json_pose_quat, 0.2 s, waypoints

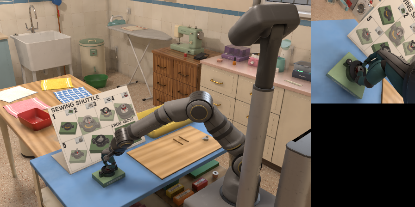R 500 304 50, 0 0 -100, 100 1 0, 8, tips 15 24 91, 15 51 92, 5 37 55. Base. Camera -454 842 833, 70 -58 -41, -64 -77 0
{"arm": {"position": [0.500, 0.304, 0.050], "rotation": [0.002, -0.705, -0.709, -0.001], "gripper": 0.008, "thumb": [0.015, 0.024, 0.091], "index": [0.015, 0.051, 0.092], "middle": [0.005, 0.037, 0.055]}, "base": [0.000, 0.000, 0.000]}

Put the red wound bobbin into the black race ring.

{"arm": {"position": [0.501, 0.305, 0.043], "rotation": [0.002, -0.705, -0.709, -0.002], "gripper": 0.004, "thumb": [0.015, 0.026, 0.090], "index": [0.016, 0.049, 0.091], "middle": [0.005, 0.037, 0.054]}}
